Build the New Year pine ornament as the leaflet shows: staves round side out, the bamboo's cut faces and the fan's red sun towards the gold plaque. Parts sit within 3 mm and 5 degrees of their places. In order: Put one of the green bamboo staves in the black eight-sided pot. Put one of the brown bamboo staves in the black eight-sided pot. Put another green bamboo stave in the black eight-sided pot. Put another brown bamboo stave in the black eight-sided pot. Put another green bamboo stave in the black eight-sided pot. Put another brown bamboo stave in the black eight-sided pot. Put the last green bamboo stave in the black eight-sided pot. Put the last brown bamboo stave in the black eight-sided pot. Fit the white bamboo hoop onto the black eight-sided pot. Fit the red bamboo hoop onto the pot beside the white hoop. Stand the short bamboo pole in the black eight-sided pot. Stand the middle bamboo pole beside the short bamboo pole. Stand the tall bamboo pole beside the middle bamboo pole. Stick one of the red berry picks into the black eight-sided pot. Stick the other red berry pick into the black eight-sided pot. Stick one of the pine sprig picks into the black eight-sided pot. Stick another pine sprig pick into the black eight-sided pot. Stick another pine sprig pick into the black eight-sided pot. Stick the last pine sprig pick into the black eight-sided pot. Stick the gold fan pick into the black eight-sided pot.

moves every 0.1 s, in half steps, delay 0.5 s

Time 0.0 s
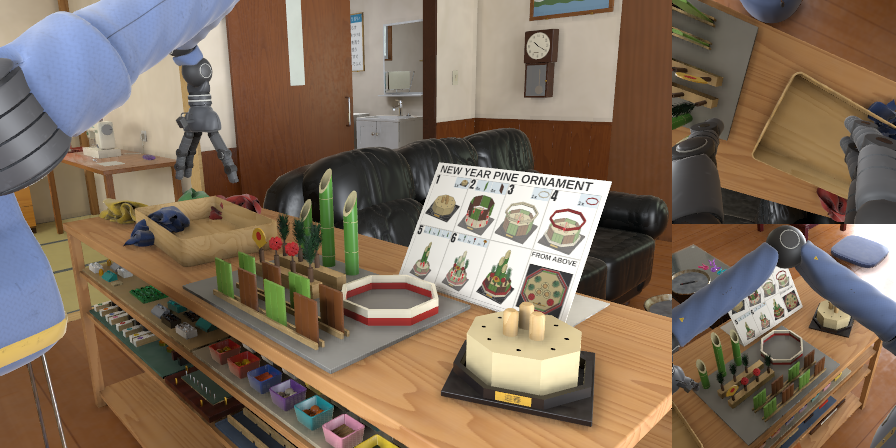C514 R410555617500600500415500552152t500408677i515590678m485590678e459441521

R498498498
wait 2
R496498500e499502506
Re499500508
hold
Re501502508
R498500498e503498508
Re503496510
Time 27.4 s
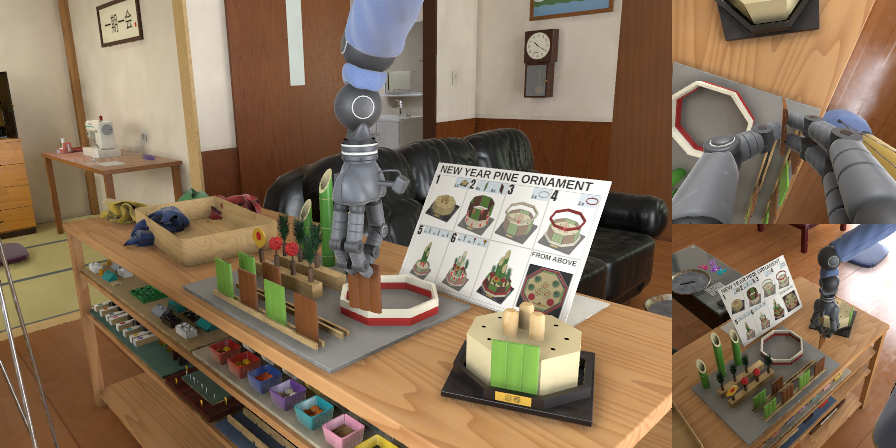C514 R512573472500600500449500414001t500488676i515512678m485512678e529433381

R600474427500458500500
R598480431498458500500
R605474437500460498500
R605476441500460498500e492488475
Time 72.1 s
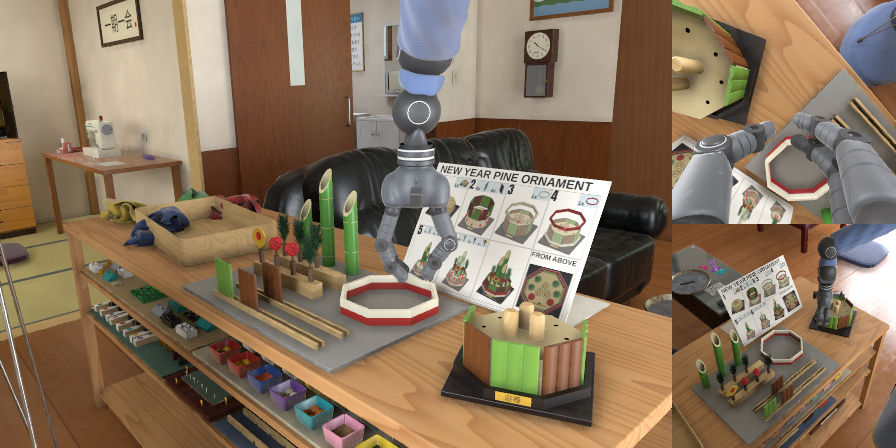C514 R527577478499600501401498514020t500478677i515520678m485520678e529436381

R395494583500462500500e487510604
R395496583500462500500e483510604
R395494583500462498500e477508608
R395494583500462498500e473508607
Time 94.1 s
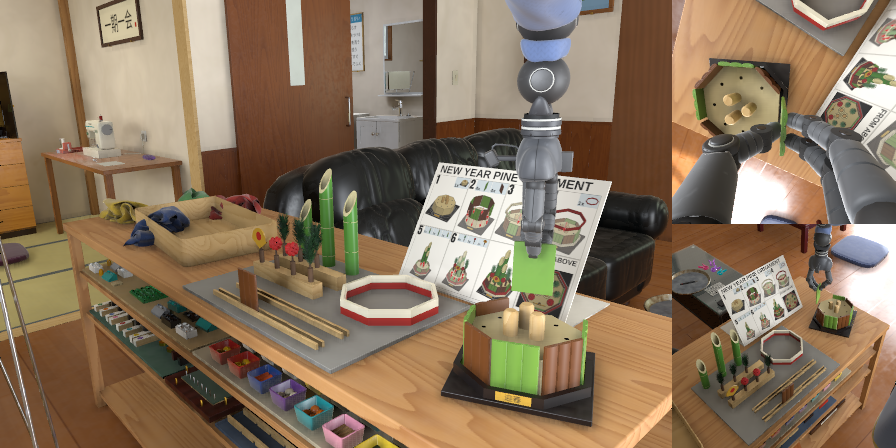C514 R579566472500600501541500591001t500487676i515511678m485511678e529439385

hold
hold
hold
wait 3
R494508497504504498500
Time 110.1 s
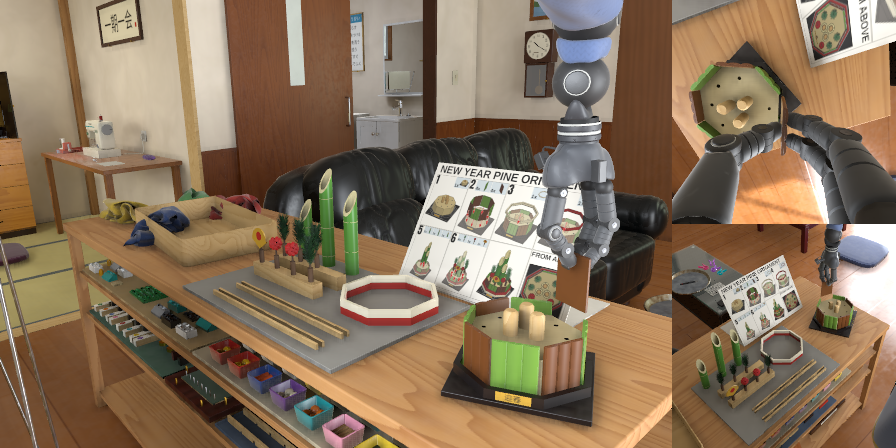C514 R590568459505600501594495534001t500488677i515512678m485512678e527442376

R496526498e496520522
R494522501
R496516498502500498500
R494516499502500496500
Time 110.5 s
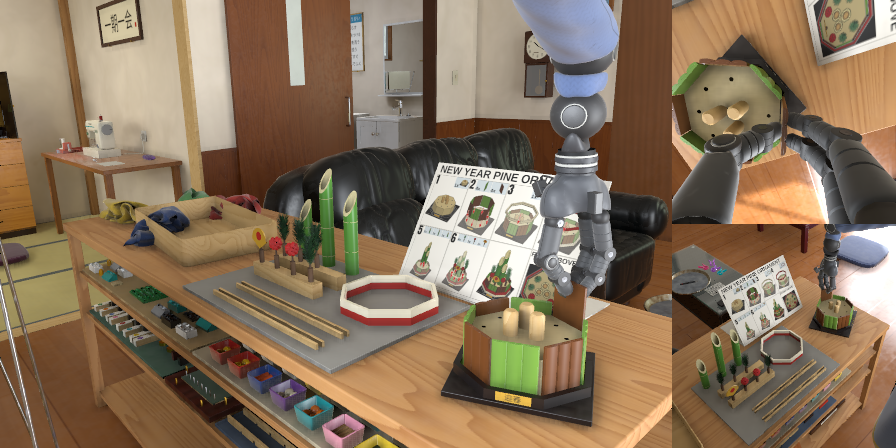C514 R589582459500600499594500533001t500488677i515512678m485512678e527448383

R496516498501500494500
R496514500503500492500
R496506498
hold
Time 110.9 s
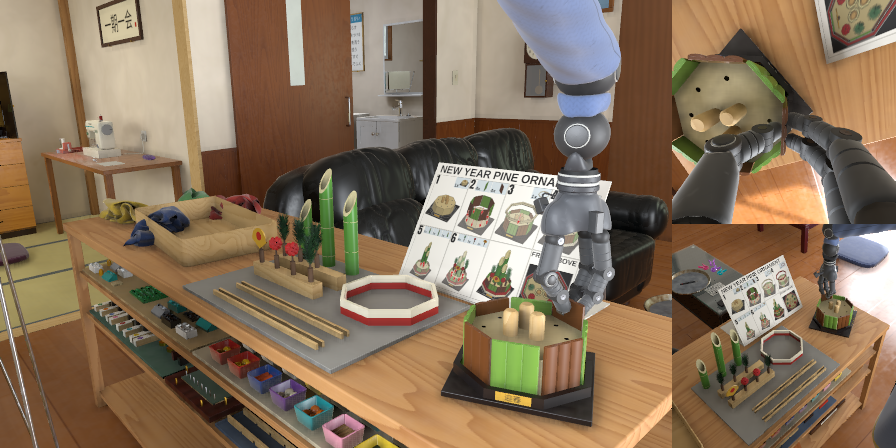C514 R589587458499600499594501533001t500488677i515512678m485512678e527451385

hold
hold
hold
hold
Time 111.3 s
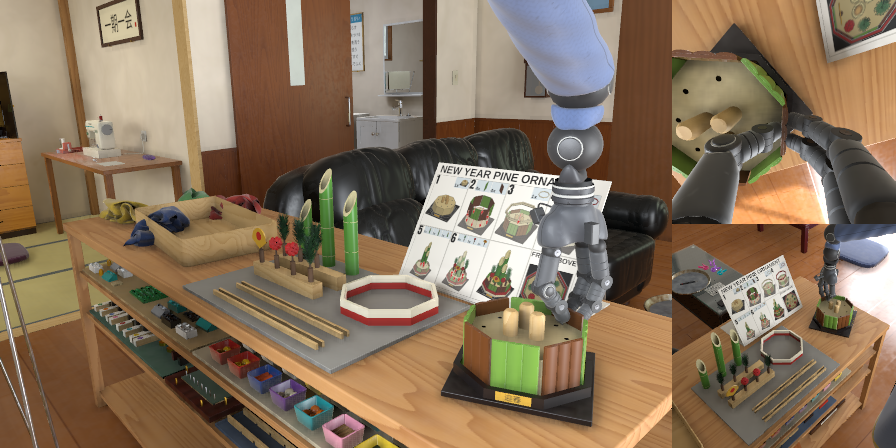C514 R589591458504600501594496533001t500488677i515512678m485512678e526453382

R498498500
R498498498
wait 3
Rt500508497i500493498m500493498
Rt500501500i500499500m500499500
Rt500498500i500501500m500501500
Rt500497500i500502500m500503500
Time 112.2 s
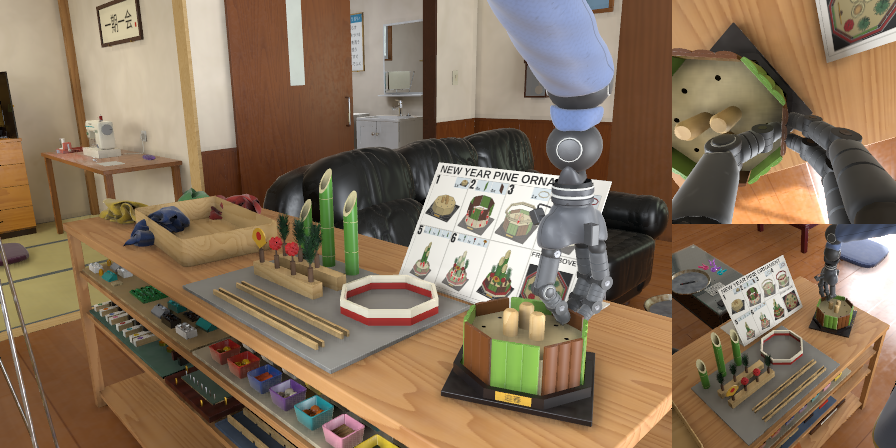C514 R589591458504600501594496533001t500488677i515512678m485512678e526453382

Rt500496499i500503499m500503499
Rt500493500i500506499m500506499
Rt500492500
Rt500493501i500503500m500503500
Rt500495500
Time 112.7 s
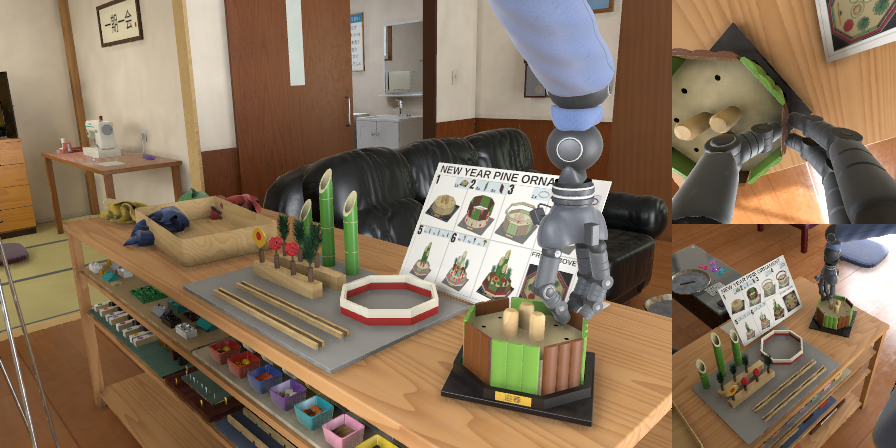C514 R589591458504600501594496533004t500487677i515513679m485514679e526453382

Rm500499500
Rt500497501
hold
Rt500499501
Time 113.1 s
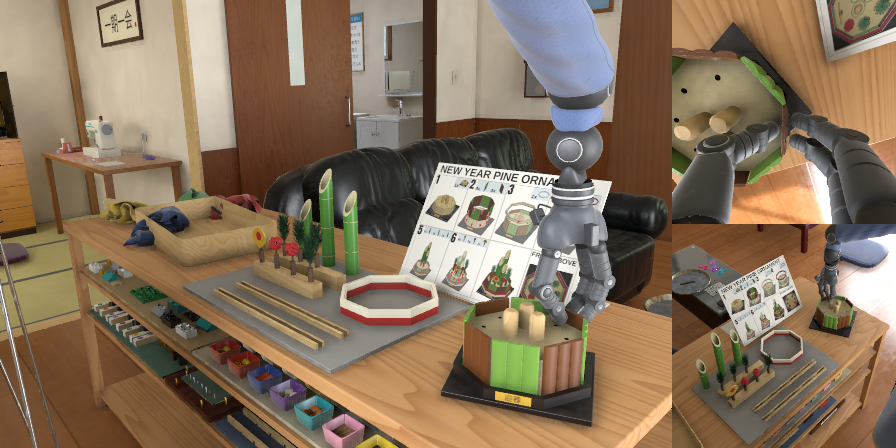C514 R589591458504600501594496533016t500480676i515519678m485519678e526453382

hold
Rt500500501
R496486500
R496464500t500501501
R492436505500498500500t500502500
R485414513500494500500e507460485
R463422535500484500500t500493499i500509500m500509500
R435456564498468502500t500484499i500517500m500517500
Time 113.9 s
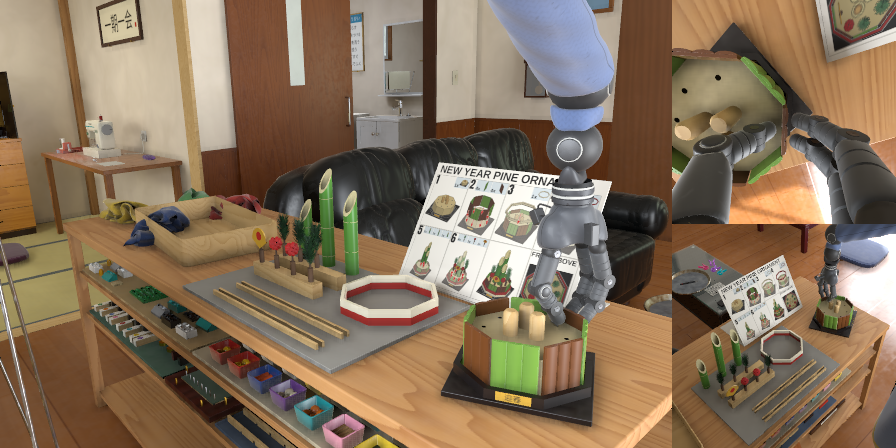C514 R589590458503600501594496533018t500478677i515519678m485518678e526453382

R415494582498458502500t500476499i500523500m500523500
R409520588498456502500t500473500i500525500m500526500e505510554
R409530586498456502500t500472500i500528500m500529500
R409532588498456502500t500472500i500530500m500530500
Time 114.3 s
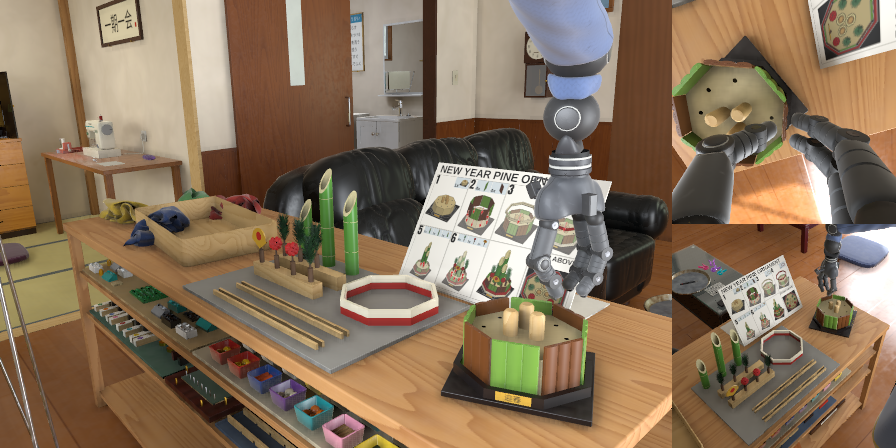C514 R586575461504600502592496538018t500479677i515520678m485519678e527445378

R407532584498456502500t500473500i500530500m500526500
R407532584500456502500t500472500i500527500m500528500e498522564
R409532586500456502500t500477500i500519500m500520500e496518571
R409532586500456502500m500513500e495518577
